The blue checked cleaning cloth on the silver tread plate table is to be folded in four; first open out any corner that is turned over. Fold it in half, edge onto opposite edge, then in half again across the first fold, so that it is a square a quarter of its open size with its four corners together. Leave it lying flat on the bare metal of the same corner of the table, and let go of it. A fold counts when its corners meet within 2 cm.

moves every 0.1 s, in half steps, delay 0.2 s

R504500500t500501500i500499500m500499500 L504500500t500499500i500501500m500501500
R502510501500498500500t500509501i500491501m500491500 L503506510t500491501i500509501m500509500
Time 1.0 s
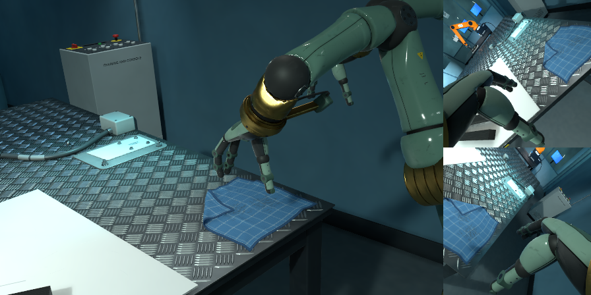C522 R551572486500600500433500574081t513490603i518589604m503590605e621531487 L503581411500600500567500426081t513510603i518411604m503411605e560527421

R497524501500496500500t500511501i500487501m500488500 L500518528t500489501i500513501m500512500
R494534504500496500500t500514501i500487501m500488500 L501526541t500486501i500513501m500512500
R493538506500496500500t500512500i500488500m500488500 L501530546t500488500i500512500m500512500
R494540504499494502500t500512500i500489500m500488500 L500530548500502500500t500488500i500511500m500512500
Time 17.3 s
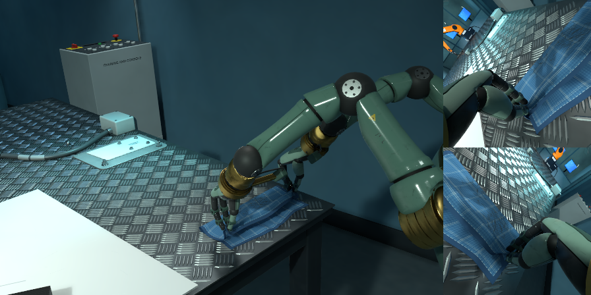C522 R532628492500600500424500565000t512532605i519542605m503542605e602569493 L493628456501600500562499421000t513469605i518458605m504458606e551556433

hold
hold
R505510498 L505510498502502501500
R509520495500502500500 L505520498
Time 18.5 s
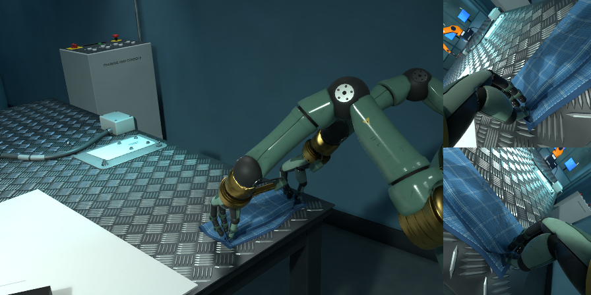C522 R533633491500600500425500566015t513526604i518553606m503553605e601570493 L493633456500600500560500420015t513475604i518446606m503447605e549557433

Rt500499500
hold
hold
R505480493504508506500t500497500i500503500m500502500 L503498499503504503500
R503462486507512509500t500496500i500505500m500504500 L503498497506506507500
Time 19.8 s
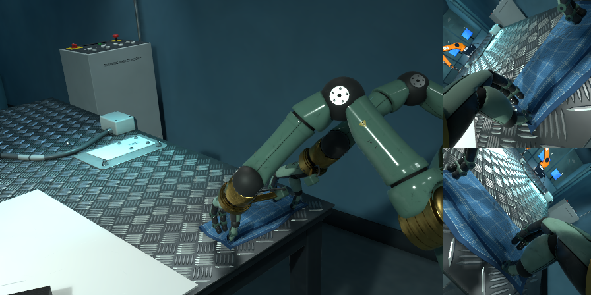C522 R526632482491599509427488567031t512518604i518562605m503561605e596570484 L492633456496600508550509414021t513478604i518444606m503444605e546557430

R500516504497500497500 L503510499500506500500
R502510501t500499500m500501500 L503510499t500501500i500499500m500499500
R502508501t500499500
Rt500495500i500503500m500503500 L499508502500496500500t500505501i500497500m500497500
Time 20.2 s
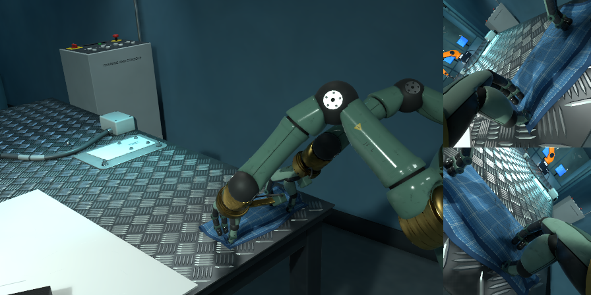C522 R524635484494600506426492567031t513518604i518562605m503561605e594574484 L492635456496600509544510411020t513477604i518444606m503444605e543558429

R499508504498502499500t500494500 L499508504498492499500t501507501
R498508506t500492500i500504500m500504500 L498508506496490499500t501509501i500496500m500496500
R498506506498502499500t500490501i500504500m500504500 L495508507498490499500t501511501i500496500m500496500
R498506506t500491501 L495508507498490499500t501511501
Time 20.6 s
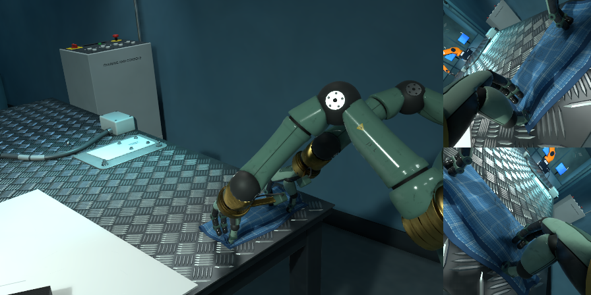C522 R524635485495600505427493568037t513515604i518565605m503565605e594575484 L492635456496600507548508413026t512479604i518440606m503441605e543559431

R499506504501502498500t500492501 Lt501510501
Rt500493500 L500508500500496500500
Lt501508501
L503508499
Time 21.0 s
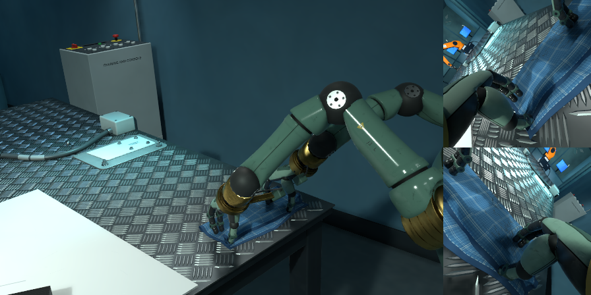C522 R523635486496600504428495569045t513510604i518568605m503568605e593576484 L491635458496600506552507415034t512484604i518437606m503438605e544559432

Lt501507501
Rt499497501 L503508499500500500500
R501508498498500499500t499498501 L503508499497500497500
R501508498495500496500i500501500m501501500 L501508498495500496500i500499500m500499500
R500508500t500498500 L500508500496500499500
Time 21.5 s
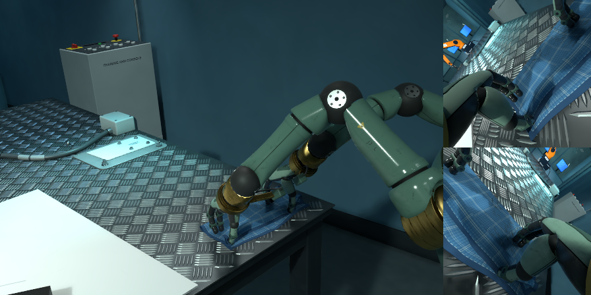C522 R523635486496600504428495569047t513508605i518568605m503568605e593576484 L491635457497600505553506415036t512486605i518437606m503438605e544559432

Rt500495500i500503500m500503500 L500508500498498499500t501507500i500497500m500497500
R502506501m500503500 L499508502500496500500m500497500
R499506504502502501500t501493499i500506500m500506500 L499508504500494500500t501509500i500496500m500495500
R498506506500504500500t501493499 L499508504500494500500t501509500i500496500m500495500
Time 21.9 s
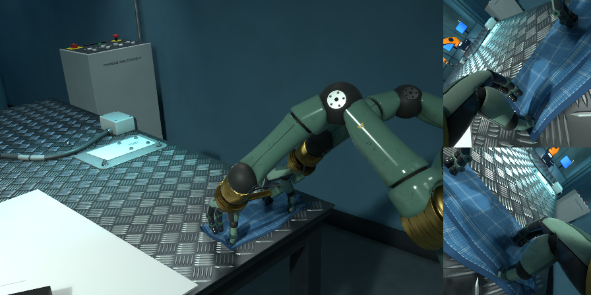C522 R523635486499600501428498569049t512507605i518569605m504569605e593577484 L491635458498600502553503415039t513488605i518436606m503436605e545560432

R499506504500504500500 L497506503500494500500
R499504502
L500506500502498501500
R503504499t501500500m500502500 Lt500498500i499502500m500501500
